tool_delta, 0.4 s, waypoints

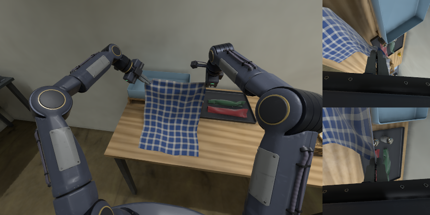R 233 437 599, 7 91 42, 13 -42 90, 2. L -74 443 634, 62 76 20, 41 -53 74, 2. Base. Head 8 45. Camera 725, 0 71 70, 100 0 0

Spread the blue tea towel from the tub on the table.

R499520536500500500499 L525512529500500500498
